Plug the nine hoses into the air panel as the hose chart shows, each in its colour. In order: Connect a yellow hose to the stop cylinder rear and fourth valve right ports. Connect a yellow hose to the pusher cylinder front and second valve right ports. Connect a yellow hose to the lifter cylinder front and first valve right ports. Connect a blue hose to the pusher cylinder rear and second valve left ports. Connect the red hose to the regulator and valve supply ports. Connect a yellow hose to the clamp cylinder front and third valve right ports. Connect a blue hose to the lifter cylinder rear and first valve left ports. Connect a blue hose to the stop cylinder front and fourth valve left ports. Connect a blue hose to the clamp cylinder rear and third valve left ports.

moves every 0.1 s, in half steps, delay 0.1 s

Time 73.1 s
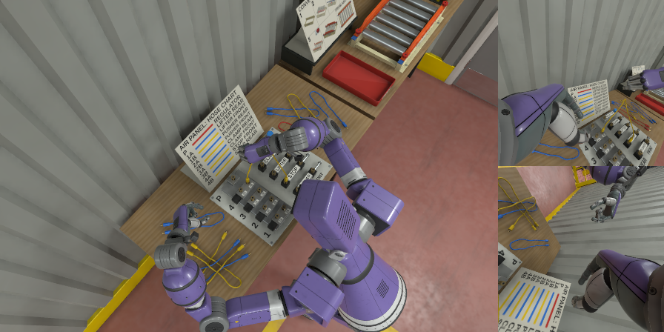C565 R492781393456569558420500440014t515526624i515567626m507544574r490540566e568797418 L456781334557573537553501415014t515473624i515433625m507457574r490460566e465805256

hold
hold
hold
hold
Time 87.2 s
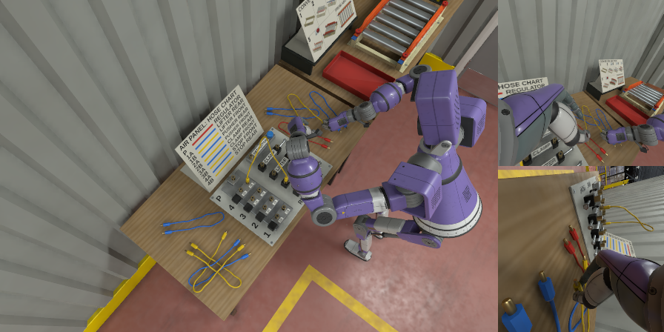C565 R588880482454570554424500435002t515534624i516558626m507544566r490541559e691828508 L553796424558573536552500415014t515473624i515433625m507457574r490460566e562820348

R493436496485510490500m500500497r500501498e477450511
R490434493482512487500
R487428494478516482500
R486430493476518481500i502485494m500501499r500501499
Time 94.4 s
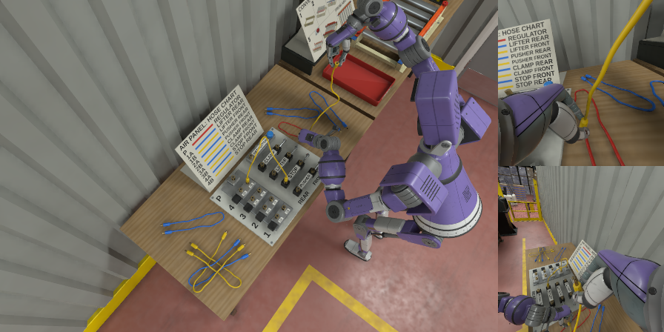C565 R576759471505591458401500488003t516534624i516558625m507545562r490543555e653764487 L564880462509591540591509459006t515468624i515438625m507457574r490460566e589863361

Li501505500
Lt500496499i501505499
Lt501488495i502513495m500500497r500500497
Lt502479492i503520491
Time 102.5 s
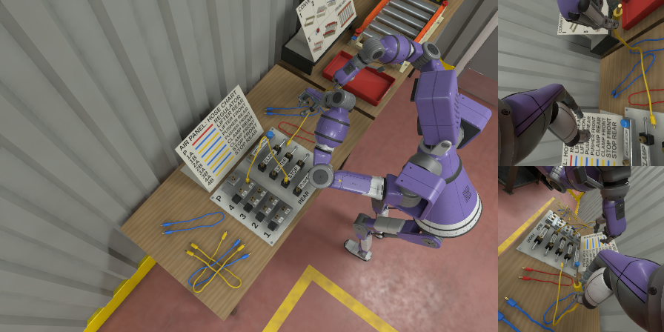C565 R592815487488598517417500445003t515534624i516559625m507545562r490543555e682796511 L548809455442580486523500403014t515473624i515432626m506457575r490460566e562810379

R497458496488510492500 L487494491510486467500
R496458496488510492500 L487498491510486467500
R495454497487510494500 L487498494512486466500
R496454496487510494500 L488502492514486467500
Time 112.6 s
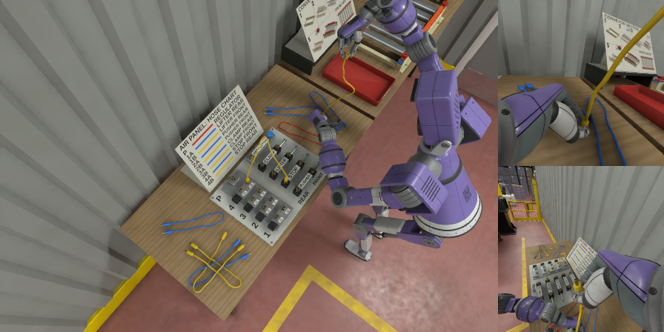C565 R588759481504591458401500489002t516534624i516559626m507545562r490543555e662766495 L585880494540570558572515432003t515467624i516442625m506456573r490460565e597865377

Li505525488m500500497r500500497
Lm500500497
R500502500 L500496500499500497500m500500497r500500497
R501504503502498501500 L499492502495500493500m500500497r500499497
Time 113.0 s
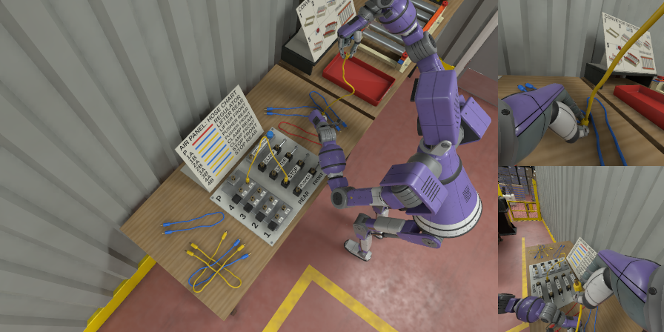C565 R588759481504591458401500489002t516534624i516559626m507545562r490543555e662766495 L585880494540570558572515432002t515466624i516442625m506456569r490459561e597865377

R502510505504496500500 L499482502492500489500
R505518509504496500500 L497474501488500488500m500500497r500499497e473478514
R505528513509494500500 L498460499487500489500e466472514
R505534516511492501500e515512514 L495452497487502494500
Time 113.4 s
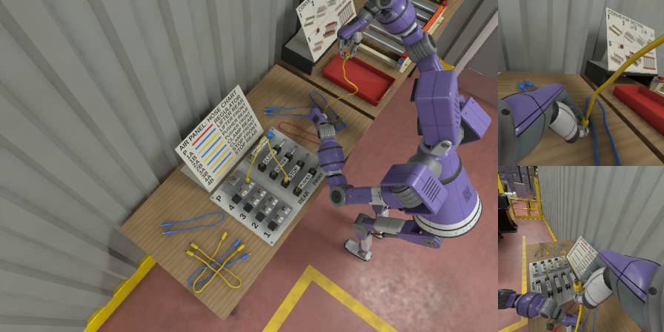C565 R588761482505592460401500487002t516534624i516559626m507545562r490543555e663767496 L585876494545570555573507432002t515466624i516442625m506456566r490458558e594863379

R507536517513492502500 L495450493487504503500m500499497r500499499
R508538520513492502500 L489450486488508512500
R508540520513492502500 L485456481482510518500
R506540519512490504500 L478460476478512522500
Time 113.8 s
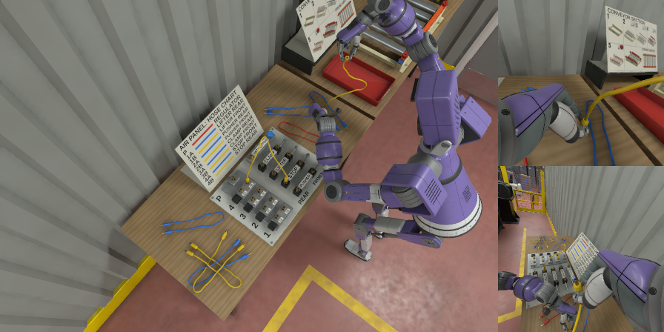C565 R590769486506595469402500481002t516534624i516559626m507545562r490543555e666771499 L584867493545576547571501430002t515466624i516442625m506455563r490458556e588857382

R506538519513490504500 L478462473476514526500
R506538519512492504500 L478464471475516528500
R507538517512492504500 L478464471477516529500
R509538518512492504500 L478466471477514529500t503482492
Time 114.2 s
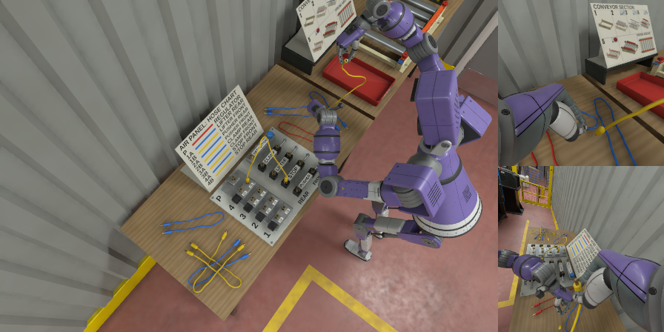C565 R591777490506597478403500475002t516534624i516559626m507545562r490543555e669776503 L579859486534589530564501423000t515459622i517450622m506455563r490457556e580848384

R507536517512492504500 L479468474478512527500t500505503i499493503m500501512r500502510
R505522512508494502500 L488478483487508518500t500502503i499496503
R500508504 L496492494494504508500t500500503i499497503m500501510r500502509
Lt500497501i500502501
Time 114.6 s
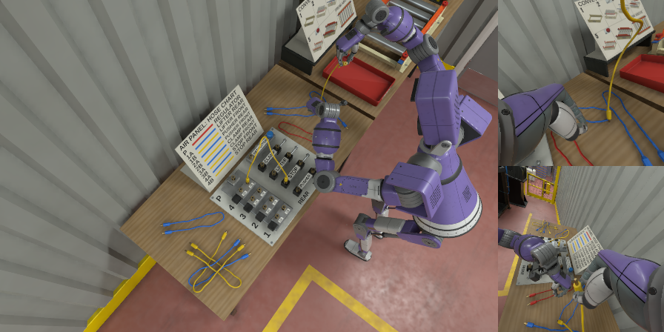C565 R592784494504599486405500470002t516534624i516559626m507545562r490543555e672780505 L574853481519597514557501418000t515461623i517446625m506457571r490459563e575839385

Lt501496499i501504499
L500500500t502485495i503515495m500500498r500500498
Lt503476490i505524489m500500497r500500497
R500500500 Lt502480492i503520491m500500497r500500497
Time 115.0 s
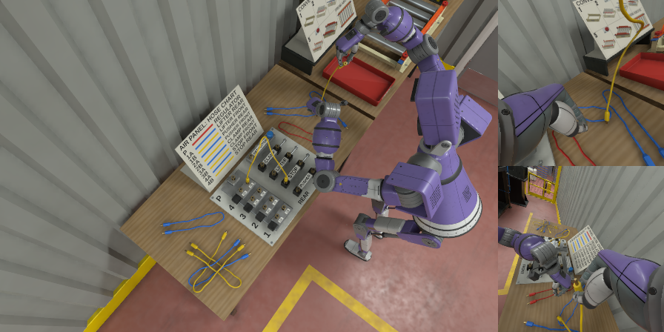C565 R592784494505599486405500469002t516534624i516559626m507545562r490543555e671780505 L574853481518597513556501417000t515459624i517448626m506457574r490460566e575839386

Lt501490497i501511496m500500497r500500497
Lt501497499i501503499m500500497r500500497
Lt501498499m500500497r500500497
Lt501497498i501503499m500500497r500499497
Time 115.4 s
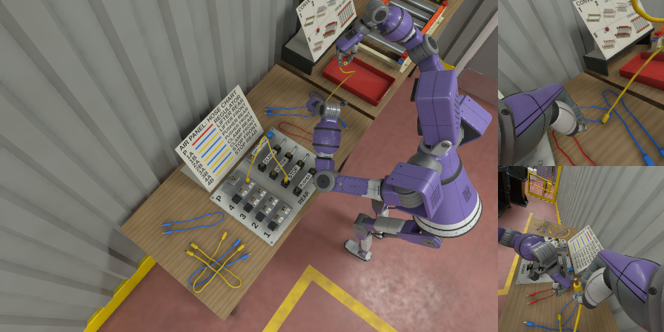C565 R592784494505599486405500469002t516534624i516559626m507545562r490543555e671780505 L574853481518597513556501417000t514458624i517448626m506456570r490460562e575839386

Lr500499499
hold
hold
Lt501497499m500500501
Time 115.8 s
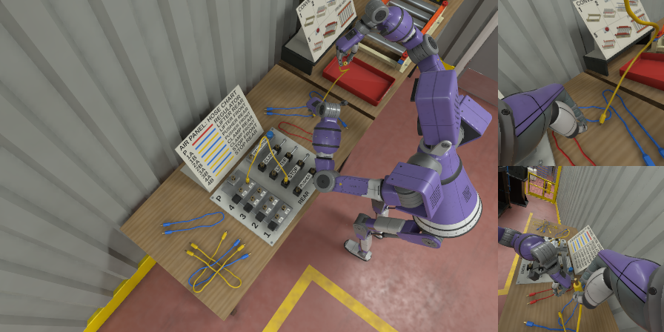C565 R592785494505599486405500469002t516534624i516559626m507545562r490543555e671780505 L574853480518597513556501417000t514459624i518448626m506456567r490459560e575839386

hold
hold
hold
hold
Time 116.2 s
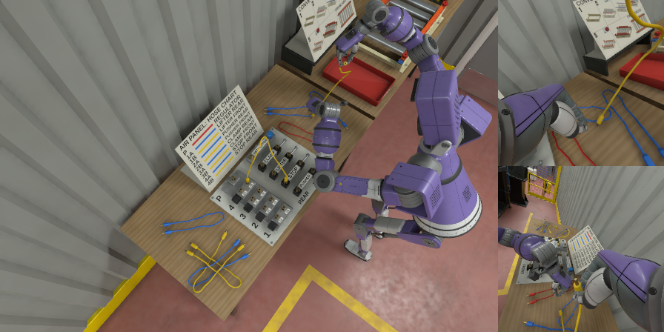C565 R592785494505599486405500470002t516534624i516559626m507545562r490543555e671780505 L574853481518597513556501417000t515459624i518448626m506457568r490459560e575839386

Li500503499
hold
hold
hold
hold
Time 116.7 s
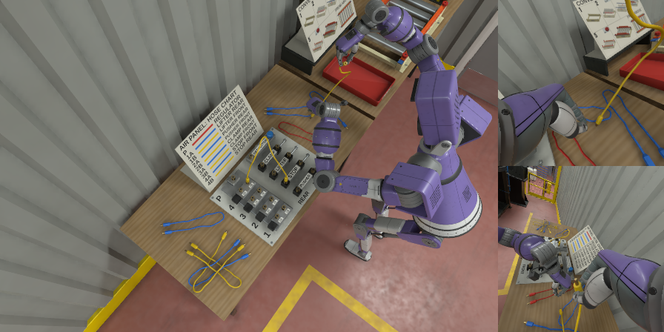C565 R592784494505599486405500470002t516534624i516559626m507545562r490543555e671780505 L574853481518597513556501417000t515459624i517448626m506456568r490459560e575839386

hold
R497496496 L495500497501500498500t500498499i500501499r500500501
R496490496498502499500 L490502493503498495500t500505500i499495501m500500503r500500503
R491482491494504499500 L482504487506496492500t500513500i498487500m500500505r500501505
R487476485492506498500 L475506483508494488500t500515500i498484500m500500506r500501505
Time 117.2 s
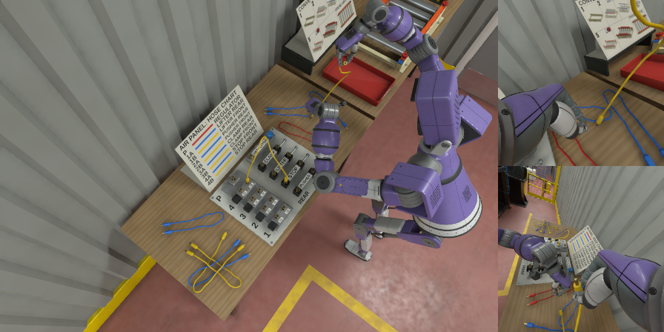C565 R592783493505599485404500470002t516534624i516559626m507545562r490543555e671779505 L573853480520597515557501418000t514461624i517446626m506457569r490459562e574840385

R483470480490508497500 L467506477510492485500
R480462477488508496500 L461508472513490482500i499494500
R478458476487508496500 L456510467514490480500
R478456473486510497500 L453510468517490479500t501500501
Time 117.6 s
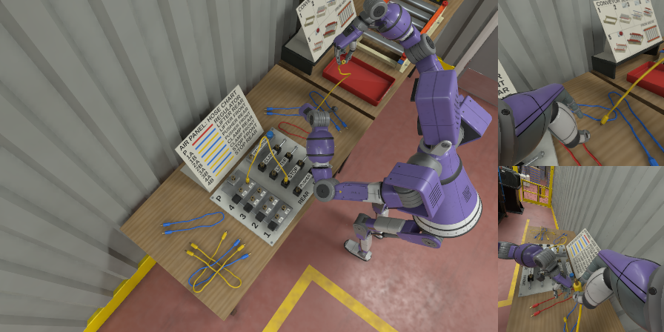C565 R588776489506597477403500475002t516534624i516559626m507545562r490543555e666776501 L566855475530592524562500422015t514474624i515432626m506457574r490460566e574843377

R478458473487510498500 L453508468517490479500
R478460476487510498500 L453510468516490481500
R478458476486510497500 L455510469518490482500t500499500
R478460476487510498500 L457510470517490484500
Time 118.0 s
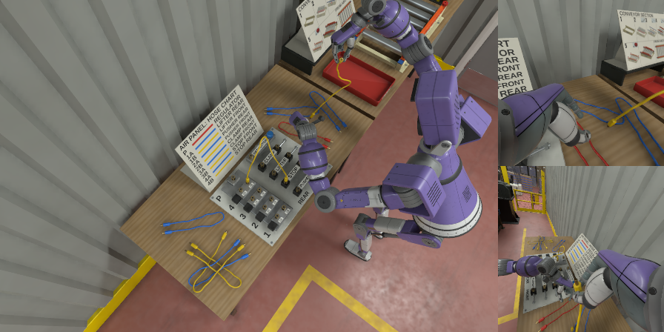C565 R583767483506594466402500483002t516534624i516559626m507545562r490543555e660770496 L557856469541583537567500426015t515474624i515432626m506457574r490460566e575846368

R481466480490508497500 L464508473514490485500
R487474485492506498500 L474508480511492487500
R492480489494504499500 L480506486509496491500
R495488493496504500500 L487504491504498496500
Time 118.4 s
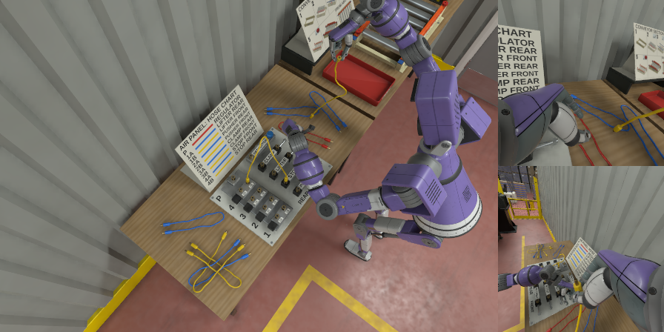C565 R580760479505591459401500488002t516534624i516559626m507545562r490543555e655765490 L550858464546575548572500431014t515474624i515432626m506457574r490460566e576849362

R497494496
R498498499 L498500499
hold
hold
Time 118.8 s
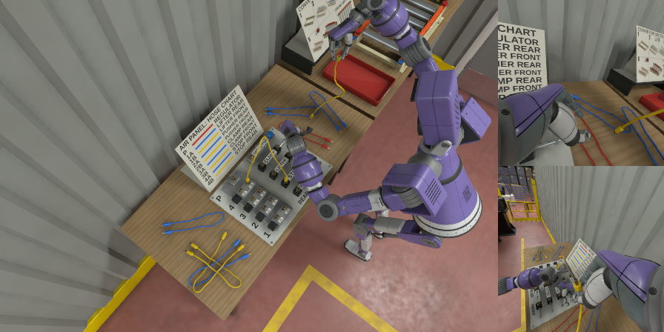C565 R579759478505591458401500489002t516534624i516559626m507545562r490543555e655764488 L549858463547574549572500431014t515474624i515432626m506457574r490460566e576850361

hold
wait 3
L506506505502500501500t500502500i500497500
L512514512505500503500
L522524524507500504500t500502500i500497500
